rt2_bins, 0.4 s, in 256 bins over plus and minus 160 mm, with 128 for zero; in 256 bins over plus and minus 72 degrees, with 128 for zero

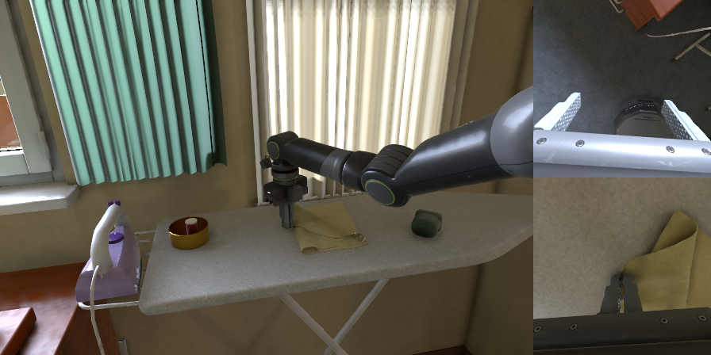R 639 -464 893, -1 -2 -100, -27 -96 2, 5. L 641 234 896, 0 0 -100, 0 -100 0, 110. Camera 193 231 1342, 55 -75 -36, -82 -57 -5

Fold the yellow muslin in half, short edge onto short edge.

0 127 126 127 128 128 128 255 128 129 128 128 128 128 0
